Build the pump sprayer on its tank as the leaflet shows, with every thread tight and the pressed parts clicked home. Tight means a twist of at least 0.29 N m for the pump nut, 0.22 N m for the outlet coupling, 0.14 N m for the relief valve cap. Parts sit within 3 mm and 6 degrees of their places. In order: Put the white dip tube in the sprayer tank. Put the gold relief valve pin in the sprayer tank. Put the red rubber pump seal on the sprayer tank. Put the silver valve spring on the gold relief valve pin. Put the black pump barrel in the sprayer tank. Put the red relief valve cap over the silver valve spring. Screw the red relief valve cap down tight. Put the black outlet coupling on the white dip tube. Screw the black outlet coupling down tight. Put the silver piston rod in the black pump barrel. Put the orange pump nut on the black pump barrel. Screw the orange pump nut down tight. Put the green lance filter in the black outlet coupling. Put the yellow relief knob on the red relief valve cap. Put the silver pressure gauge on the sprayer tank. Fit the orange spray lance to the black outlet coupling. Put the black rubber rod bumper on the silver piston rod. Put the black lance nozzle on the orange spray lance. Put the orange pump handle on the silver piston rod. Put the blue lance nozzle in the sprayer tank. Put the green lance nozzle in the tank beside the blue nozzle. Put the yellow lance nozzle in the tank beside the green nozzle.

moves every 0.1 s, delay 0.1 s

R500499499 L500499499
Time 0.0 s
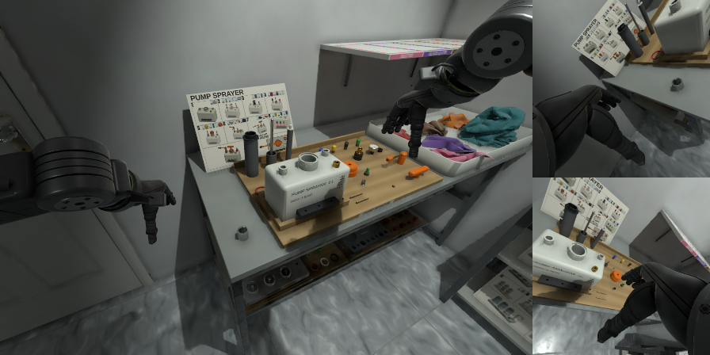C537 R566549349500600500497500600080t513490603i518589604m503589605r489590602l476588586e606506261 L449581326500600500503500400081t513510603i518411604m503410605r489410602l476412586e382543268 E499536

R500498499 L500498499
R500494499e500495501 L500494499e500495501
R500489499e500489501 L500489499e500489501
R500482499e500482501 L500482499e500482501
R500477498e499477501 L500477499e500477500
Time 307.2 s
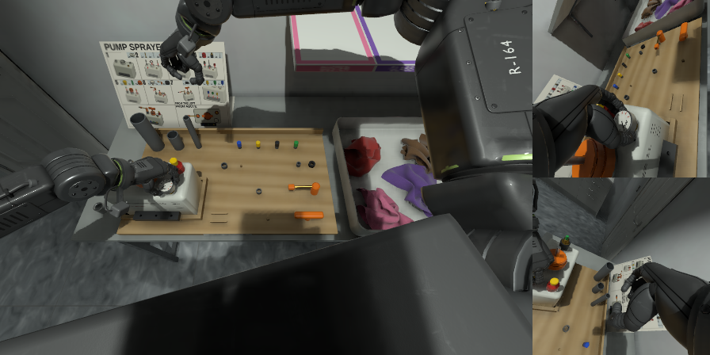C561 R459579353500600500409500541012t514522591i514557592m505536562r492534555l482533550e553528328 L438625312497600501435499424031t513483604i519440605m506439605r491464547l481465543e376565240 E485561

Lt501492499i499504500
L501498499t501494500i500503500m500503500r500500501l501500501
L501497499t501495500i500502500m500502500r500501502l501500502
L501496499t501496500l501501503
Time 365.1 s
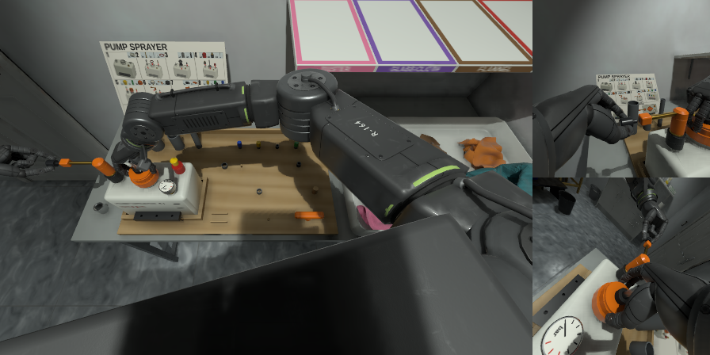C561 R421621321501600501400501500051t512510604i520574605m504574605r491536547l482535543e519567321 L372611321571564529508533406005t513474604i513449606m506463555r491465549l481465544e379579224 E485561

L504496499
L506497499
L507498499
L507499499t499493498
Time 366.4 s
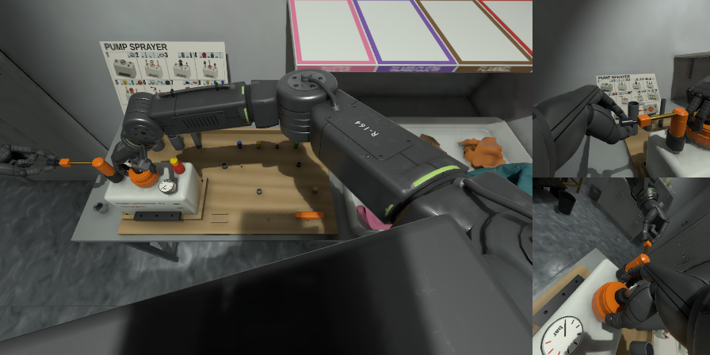C561 R421621321501600501400501500051t512510604i520574605m504574605r491536547l482535543e519567321 L372611321570565530509534406006t513474604i513450606m506463555r491465549l481465544e379579223 E485561

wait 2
L502498498500499499500
L503498498
L505498498
L506499498
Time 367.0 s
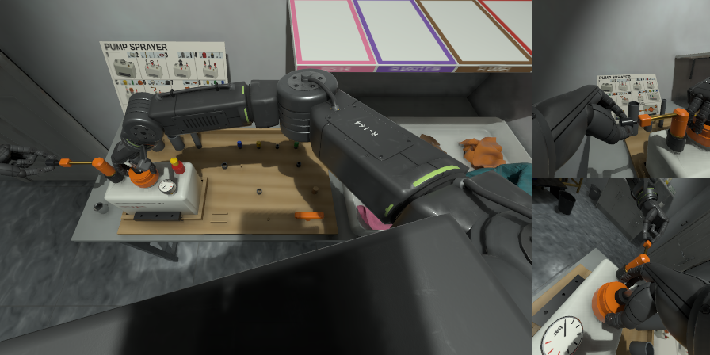C561 R421621321501600501400501500051t512510604i520574605m504574605r491536547l482535543e519567321 L372610321570564530510534406006t513474604i513450606m506463555r491465549l481465544e379579222 E485561

L507499498
hold
hold
hold
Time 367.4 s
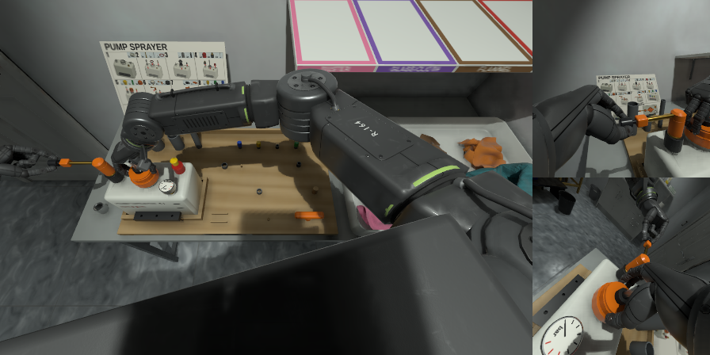C561 R422621321501600501400501500051t512510604i520573605m504574605r491536547l482535543e519567321 L374610320570564531510534406005t512474604i513450606m506463555r491465549l481465544e379579222 E485561

Lt502490498i502511497
L503499499t502485496i503515494
L506499499t502484495i503517493m500500499r500499499l501500499
L509499499r500499498
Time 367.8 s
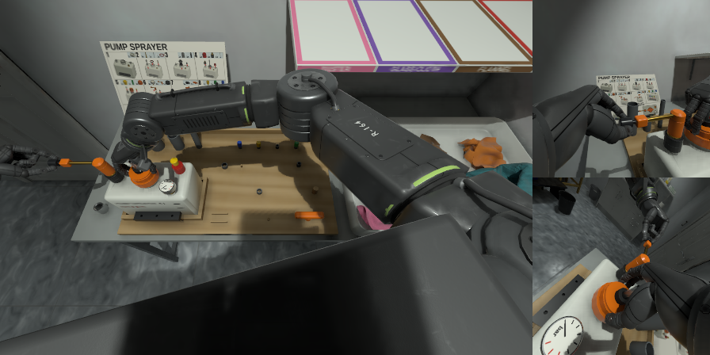C561 R422621321501600501400501500051t512510604i520573605m504574605r491536547l482535543e519567321 L374610321570564531510534406005t512474604i514450606m506463555r491465549l482465544e379579221 E485561

L511499499m500499498
L512499499e502506498
Rt502517498i498492500m502492499 L512500499
L513500499t506485496i503517494l500499499
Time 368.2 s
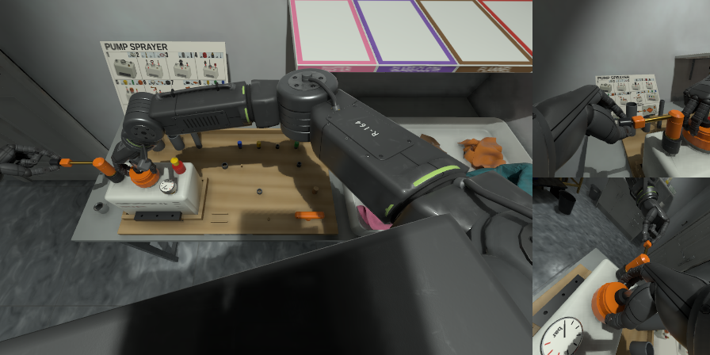C561 R422621321501600501400501500051t512509604i520572605m504573605r491536547l482535543e520567321 L376610321570564531510534406005t510473604i513450606m506462553r492464547l482465543e380579220 E485561

hold
L509499499
Rt501519498i499494500m500494499
hold
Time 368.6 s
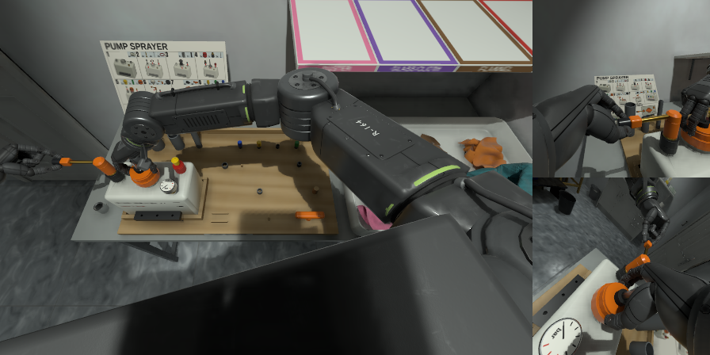C561 R422621322501600501400501500051t512508604i519572606m505572605r491536547l482535543e520566322 L378609321570564531510534407005t510473604i513449606m506462553r492464547l482464542e380579220 E485561

hold
L505501500t507488496i502514495
L503501500t507490497i502512496
L502500500t507492498i501511497
L501500499t506492498i501509497l500501501
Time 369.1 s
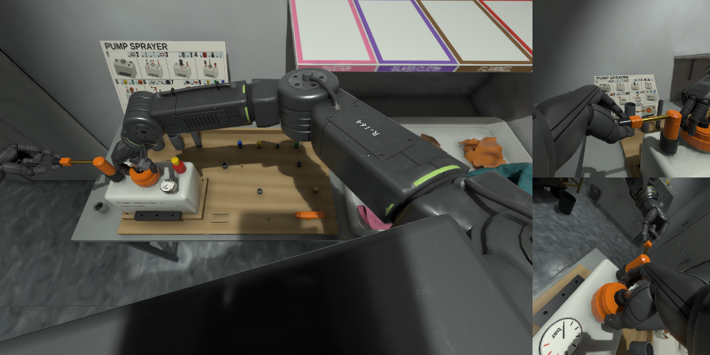C561 R422621321501600501400501500051t512509604i519572606m505573605r491536547l482535543e520566321 L377610321570564531510534406005t511474604i513449606m506462553r492464547l482464542e380579220 E485561

L499499499t505493499i501508498m500501501r500500501
L496499499m500501502
L494499499t504493499i501507498r500501502l501500501
L493499499m500500502l501500501
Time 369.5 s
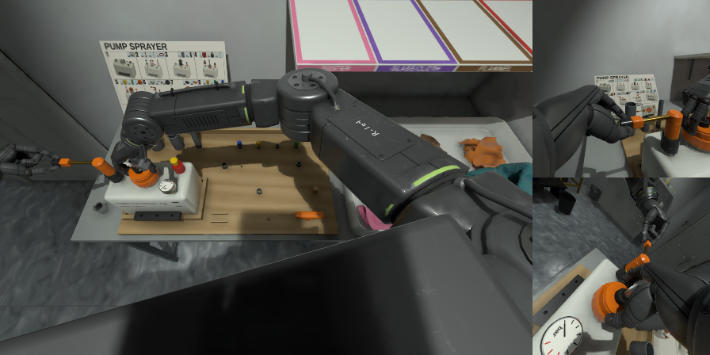C561 R422621321501600501400501500051t513510605i519574606m505574605r491536547l482535543e519566321 L375610321570564530510534406006t513475605i513450606m506463554r492464548l482465544e380580221 E485561

Li501506498l501500502
Ri500491500m500491499 Lt501492498m500500502r500500501
Lt499493498l500501501
hold
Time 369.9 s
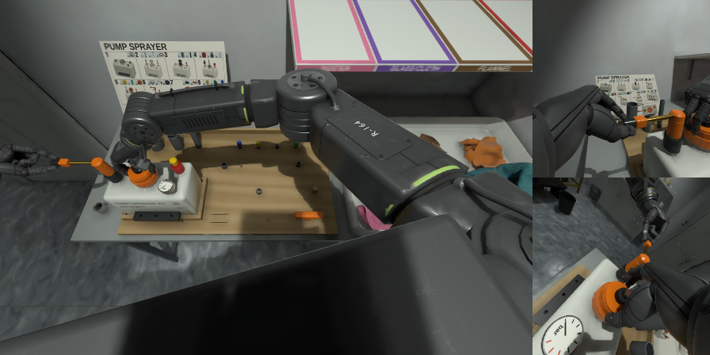C561 R421621321501600501400501500051t512510605i520574606m505575605r491536547l482535543e519566321 L374610321570564530510534406007t515476605i513450606m506463556r492465550l482466545e380580222 E485561

hold
Li500505499
Rt500508499i500495500m500495500 Lt499496499i500503499
Rt500501500i499500500m500499500 Lt501500500i500501500
Rt500499500i500501500m500501500 Lt500501500i500499500
Rt500498500i500502500m500502500 Lt500502500i500498500
Rt500498500i500502500m500502500 Lt500502500i500498500
Rt500498500i500503500m500503500 Lt500503500i500497500
Rt500490500i500507500m500507500r500499503l500499502 Lt499506499i500492499m500500502r500500502l500500501
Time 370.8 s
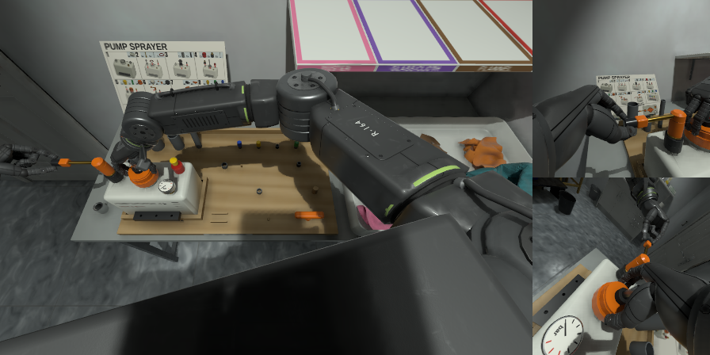C561 R421621321501600501400501500056t512508605i520577606m505577605r491536547l482535543e519566321 L373610321570564531510534406010t516478605i513448606m506463557r492465550l482466545e380580222 E485561

Ri500505500m500504500 Lt498503499i500493499m500501503r500501504l500501502
Ri500502500m500501500r500499506l501498504 Lm500501503
Ri500498500l500500503 Lt498499500m499500504r500501503l501501502
R502492499l501499504 L497499499499500501500
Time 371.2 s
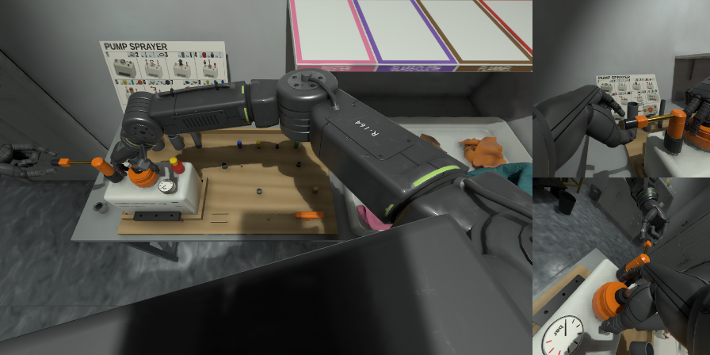C561 R421621321501600501400501500070t512499605i520582606m505581605r491534551l482534546e519566321 L373610321570564531510534406016t514481604i513441605m506464560r492466553l482467547e380580222 E485561

R502480499r500500502 L490499498499500502500l500500501
R501469499l501499502 L489497498497500508500m500500501r500500501l500500501
R501464499r500500501 L493495498493500516500l500500501
R508464498r500500501l500500501 L500492499490500523500
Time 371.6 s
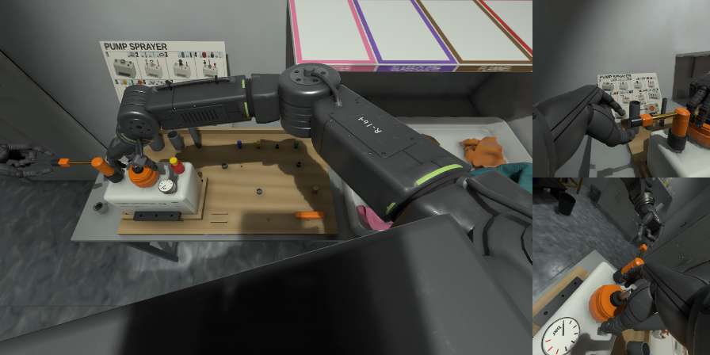C561 R421614321501600501400501500069t512498605i520580606m505581605r491534554l482533549e519562322 L370610320567568529508532406016t513481605i513440605m505464562r492466555l482468549e379578223 E485561

R521466497 L505490498488500527500l500500501
R539475498 L508489498488500529500
R558489499r500499501 L509489498488500530500
R571503500499500500500 L510489499488500529500
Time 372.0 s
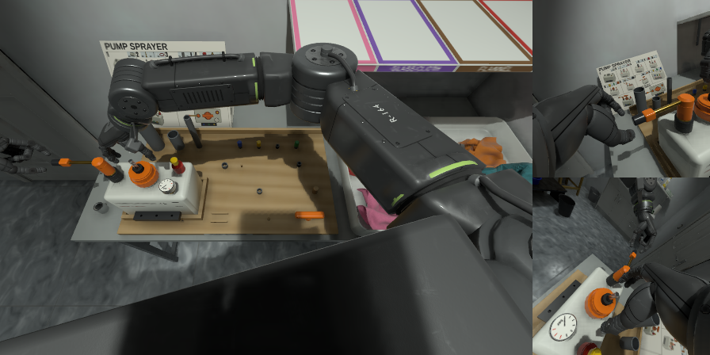C561 R432603321500600501400500500069t512498605i520580606m505581605r491534555l482533550e531558327 L371608320537592515499517401016t513481605i513440605m505464562r492466555l482468550e376566220 E485561

R577512500e573505511 L510489499488500529500
R578518499 L508490499489500526500
R577523497 L506491498492500522500
R576528496 L504494498494500515500
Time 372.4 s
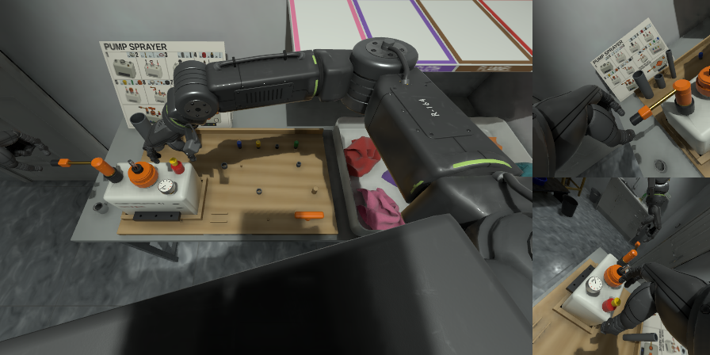C561 R455607321499600501400499501069t512498605i520580606m505581605r491533556l482533550e556561330 L372605319509600503496504400016t513481605i513440605m505464562r492466555l482468550e374563221 E485561

R575532497 L503496498
R572538498
R567544500e560513476
R555546500e546511478
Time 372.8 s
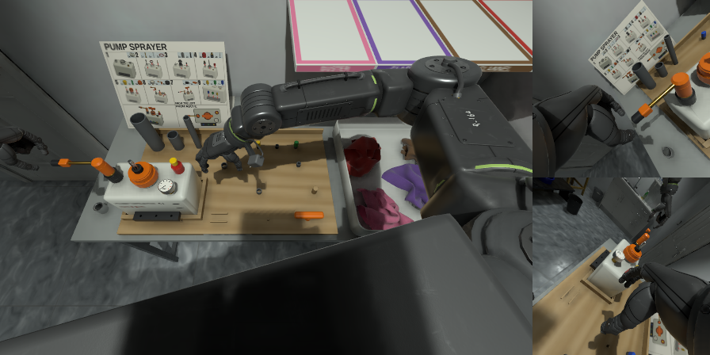C561 R480619321500600501400500501069t512498605i520580606m505581605r491533556l482533550e580566323 L372604319500600499496499400016t513481605i513440605m505464562r492466555l482468550e374563222 E485561

R538544500
R521534499
R509519499500500500500
hold
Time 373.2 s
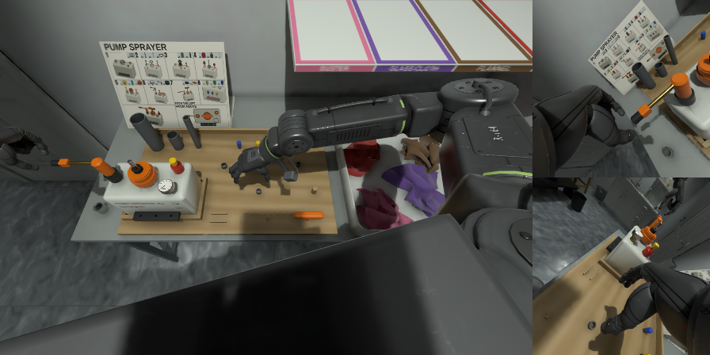C561 R492633321500600500400500500069t512498605i520580606m505580605r491533556l482533550e587570319 L372604319500600499496499400016t513481605i513440605m505464562r492466555l482468550e374563222 E485561

hold
hold
hold
B499505495
B498515485
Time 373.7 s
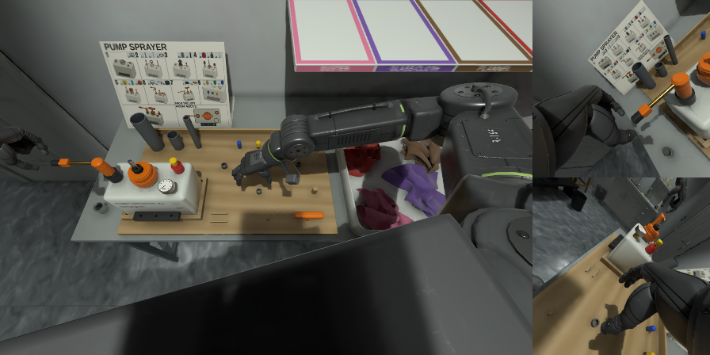C561 R493634321500600500400500501069t512498605i520580606m505580605r491533556l482533550e587570318 L372604319500600499495499400016t513481605i513440605m505464562r492466555l482468550e374563221 E485561

B497526473
B497535464
B496543455
B496551448
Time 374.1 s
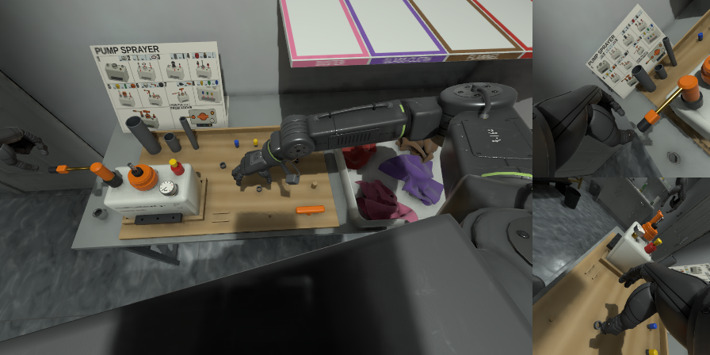C561 R492634321500600500400500501069t512498605i520580606m505580605r491533556l482533550e586570316 L371604319500600499496499400016t513481605i513440605m505464562r492466555l482468550e371563223 E485561

B495556442
B495559438
B495561436
B496561437
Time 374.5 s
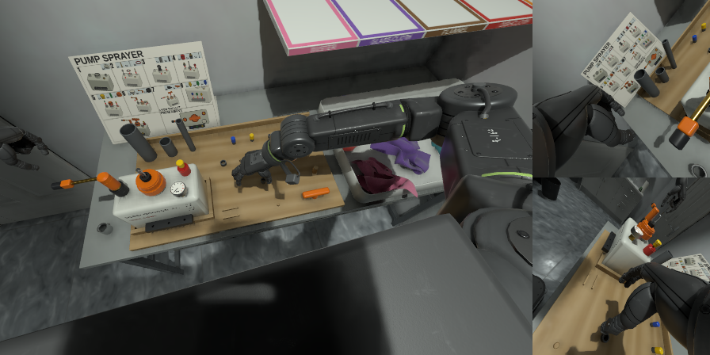C561 R493634321500600500400500501069t512498605i520580606m505580605r491533556l482533550e587570319 L372604319500600499495499400016t513481605i513440605m505464562r492466555l482468550e374563222 E485561

B496559440
R501500500 B496554444
B496548450
B496540458
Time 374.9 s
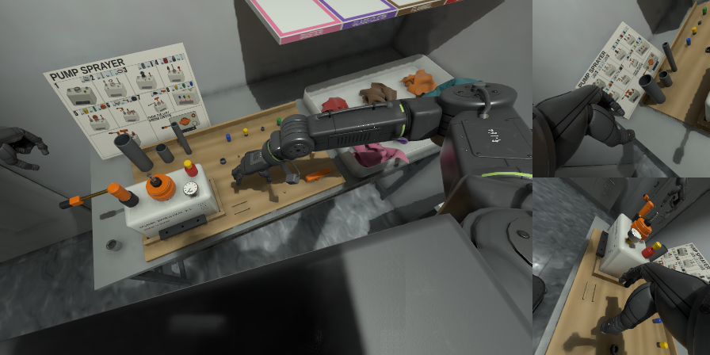C561 R493634322500600500400500501069t512498605i520580606m505580605r491533556l482533550e589570319 L372604319500600499496499400016t513481605i513440605m505464562r492466555l482468550e375563223 E485561

B497531468
B498520478
B499510489
hold
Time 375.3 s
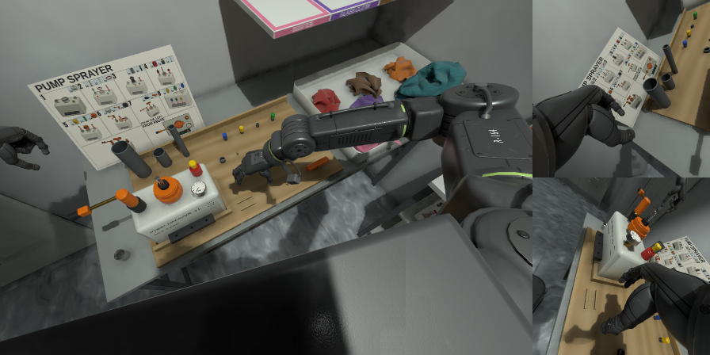C561 R494634322500600500400500501069t512498605i520580606m505580605r491533556l482533550e589570319 L373604319500600499495499400016t513481605i513440605m505464562r492466555l482468550e375563222 E485561

hold
hold
hold
hold
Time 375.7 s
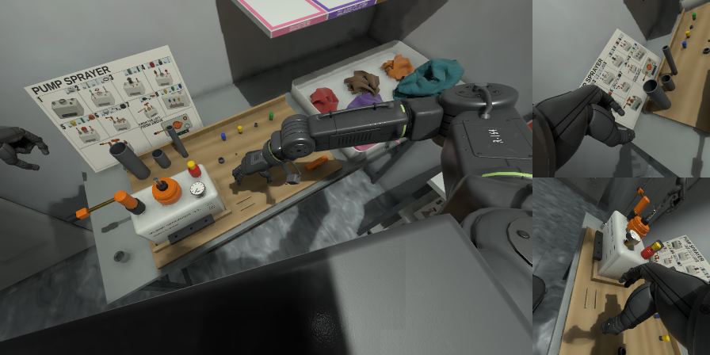C561 R493634321500600500400500501069t512498605i520580606m505580605r491533556l482533550e587570318 L372604319500600499495499400016t513481605i513440605m505464562r492466555l482468550e374563222 E485561

hold
hold
hold
R517504508500505500500t500501500m500499500
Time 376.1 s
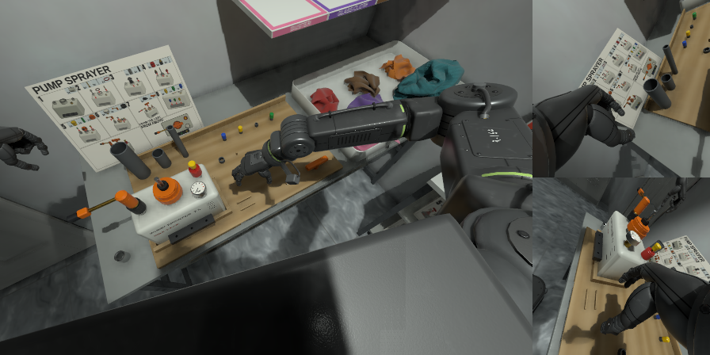C561 R493634321500600500400500501069t512498605i520580606m505580605r491533556l482533550e588570319 L372604319500600499495499400016t513481605i513440605m505464562r492466555l482468550e374563222 E485561

R533508518500511500500t500506500i500494500m500493500
R551512527500520500500t500511500i500489500m500488500
R561513533500526500500t500511500i500489500m500488500
R566514536500531500500t500510500i500490500m500493500
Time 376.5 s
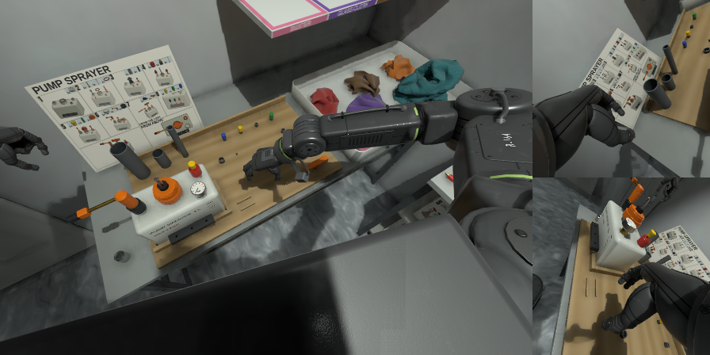C561 R504637328500600500401500516054t512506605i520573606m505572605r491533556l482533550e599569311 L372604319500600499495499400016t513481605i513440605m505464562r492466555l482468550e374563222 E485561

R566514538500533500500t500503500i500496500m500495500
R563515537500535500500t500503500i500496500
R560517536501536499500
R556519533501536499500t501512498i499493499m500495499r500501498l500500499
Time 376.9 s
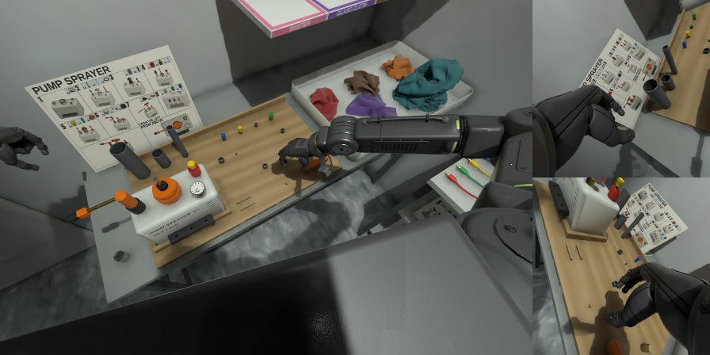C561 R526642342499600499416500554041t513512605i520566606m505566605r491533556l482533550e610568300 L372604319500600499495499400016t513481605i513440605m505464562r492466555l482468550e374563222 E485561

R551522530501534499500t500501500i500499500m500499500r501500500l501500500
R539523523501529500500t500499500i500501500
R526522516501523500500r500500501e498510498
R513515508501514500500t500498500e497507501
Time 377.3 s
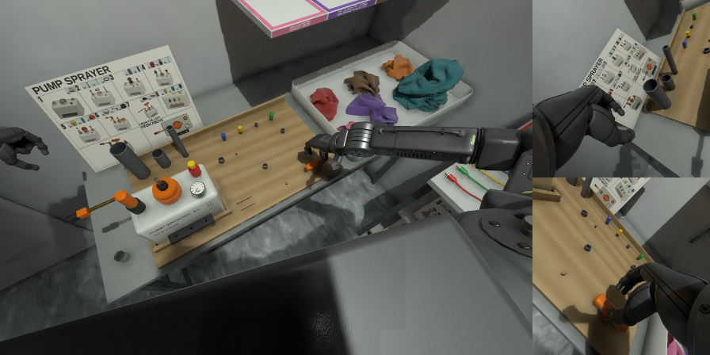C561 R544651352500600500445500583037t513514604i520564606m505564605r492534556l483533550e612570296 L372604319500600499495499400016t513481605i513440605m505464562r492466555l482468550e374563222 E485561

hold
hold
hold
R500499499500500500500
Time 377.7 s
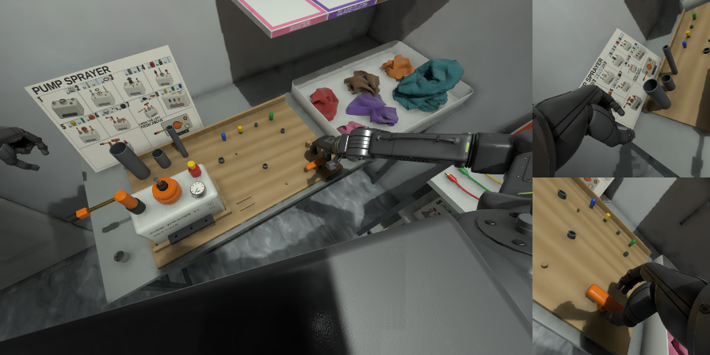C561 R545653353500600500450500586038t513514604i520565605m505564605r492534556l483533550e612571297 L372604319500600499495499400016t513481605i513440605m505464562r492466555l482468550e374563222 E485561

hold
hold
R500507499
R499514498499501500500
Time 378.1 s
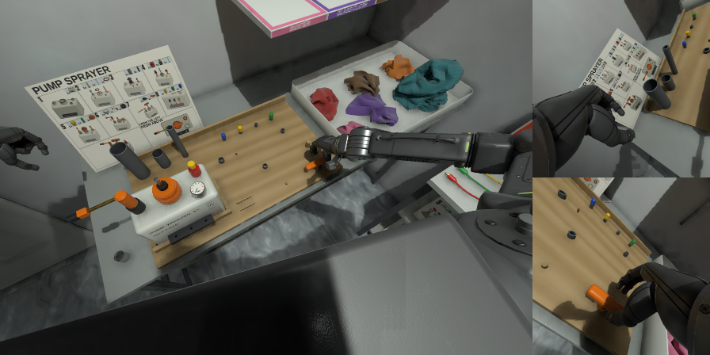C561 R545654353500600500450500587038t513514604i520565605m505564605r492534556l483533550e611571297 L372604319500600499495499400016t513481605i513440605m505464562r492466555l482468550e374563222 E485561

R500518498
R501516499
R501510499
hold
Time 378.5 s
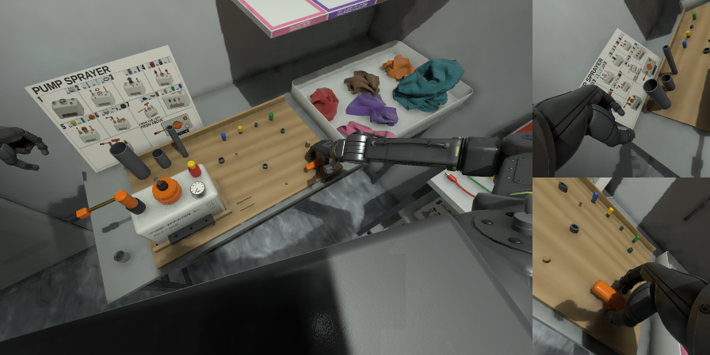C561 R545659353500600499451501587038t513514604i520565605m505564605r492534556l483533550e610574297 L372604319500600499495499400016t513481605i513440605m505464562r492466555l482468550e374563222 E485561

hold
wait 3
R500500500
hold
hold
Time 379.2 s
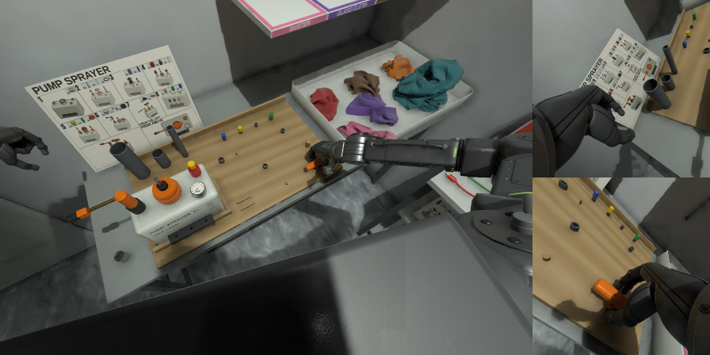C561 R545659353500600499451501587038t513514604i520565605m505564605r492534556l483533550e609575298 L372604319500600499495499400016t513481605i513440605m505464562r492466555l482468550e374563222 E485561

hold
Rt500503500i500497500m500497500
Rt500505500i500495500m500495500
Rt500505500i500495500
Rt500505500i500494500m501495500
Rt500504500i500494500m501495500
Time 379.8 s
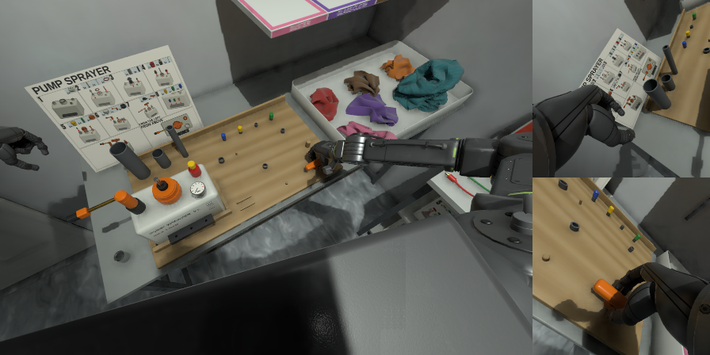C561 R545659353500600499451501587029t513518604i520560606m505560605r492534556l483533550e609575298 L372604319500600499495499400016t513481605i513440605m505464562r492466555l482468550e374563222 E485561

Rt500504500i500494500m500495500
Rt500504500i500494500m500495500
Rt500504500i500499500m500499500
Rt500504500
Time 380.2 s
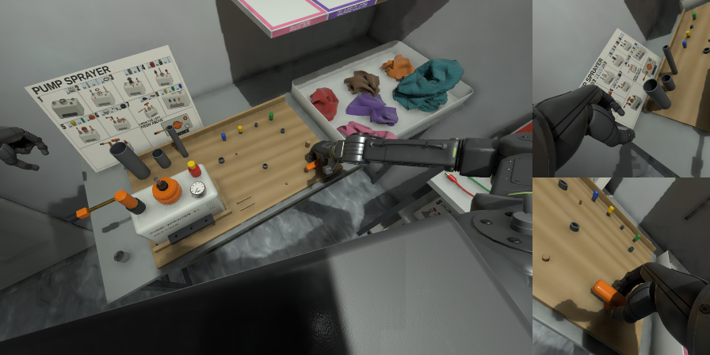C561 R545659353500600499451501587020t513522605i520554606m505555606r492534556l483533550e609575298 L372604319500600499495499400016t513481605i513440605m505464562r492466555l482468550e374563222 E485561

Rt501509498i499493498m500495498r500500499l500500499
Rt502518494i498488496m499489496r500500497l500500498
Rt503525490i498483494m499485494
R500499499l500500498
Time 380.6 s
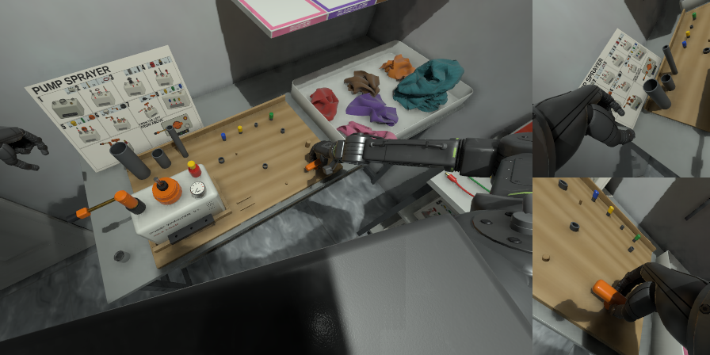C561 R545659353500600499451501587017t513524604i520554606m505554605r492534554l482533549e609575298 L372604319500600499495499400016t513481605i513440605m505464562r492466555l482468550e374563222 E485561

R500493499t502525490r500500498l500500498
R500486498r500500498
R501480498r500500498l501500498
R501479498
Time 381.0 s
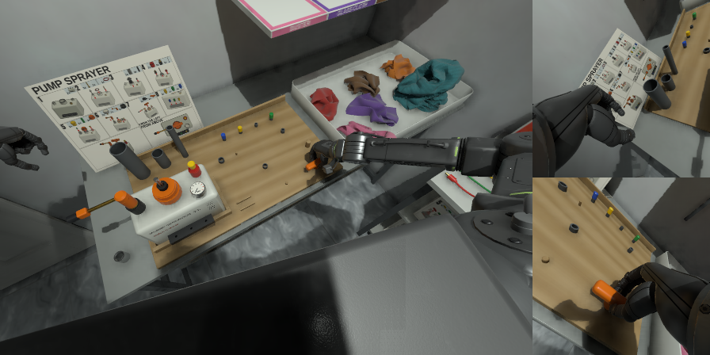C561 R545657353500600499451501587016t512524604i521553605m506554605r492534552l482533547e611573297 L372604319500600499495499400016t513481605i513440605m505464562r492466555l482468550e374563222 E485561

R500485499r500500498l500501498
hold
hold
Rt504526489r500501498l500501498
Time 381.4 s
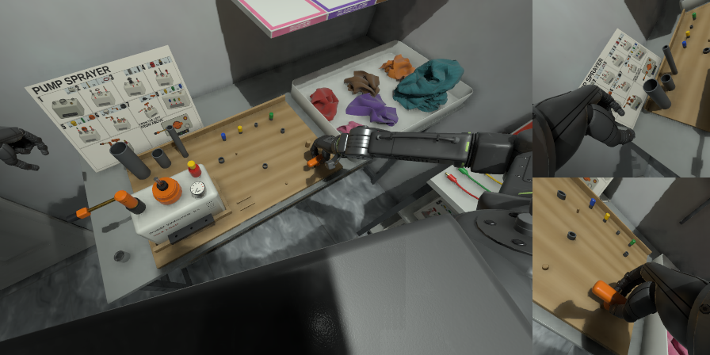C561 R545652353500600499451501587016t512524604i521553605m506554605r492534550l482534545e611571297 L372604319500600499495499400016t513481605i513440605m505464562r492466555l482468550e374563222 E485561

R500499499
R499498498
R493490496
R484482493r500501499
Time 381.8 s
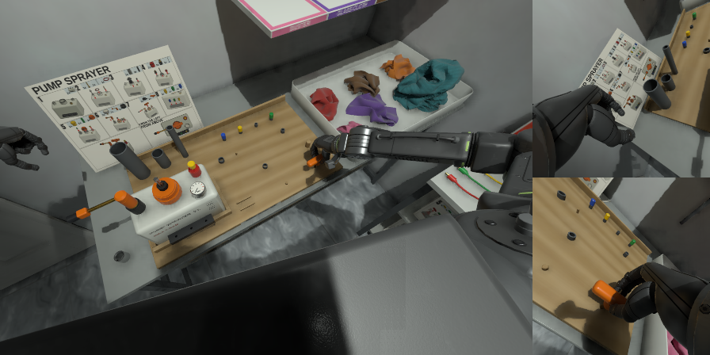C561 R544651353500600499451501587016t513524604i521553605m506554605r492534548l482535543e611571297 L372604319500600499495499400016t513481605i513440605m505464562r492466555l482468550e374563222 E485561

R470472488
R459466484
R451464481500501500500
R447464479e478506523
